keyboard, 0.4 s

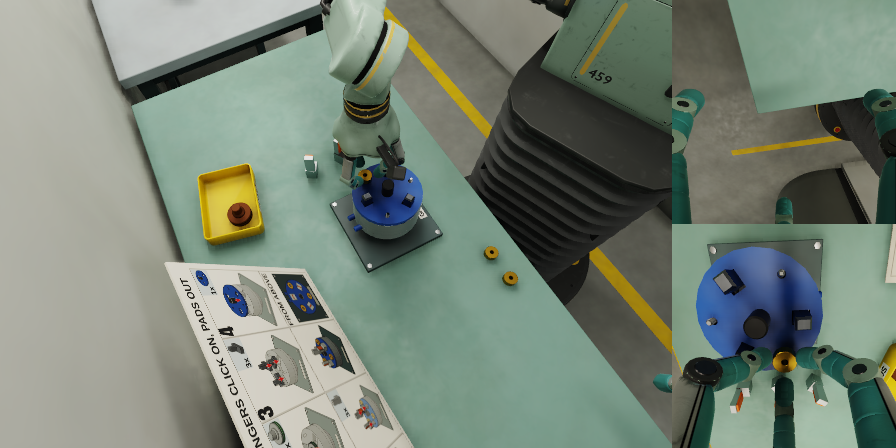R 15 549 362, 0 100 0, -100 0 10, 25, tips 0 -21 147, 18 10 147, -18 11 147. L 386 472 -29, 0 100 0, -73 0 69, 142, tips 0 82 147, 71 -41 147, -71 -41 147. Base. Camera 689, -6 90 43, 100 6 0

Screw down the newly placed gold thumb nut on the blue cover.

R> q45 x11 thumb 0 5 0 index -3 -2 0 middle 5 -3 0
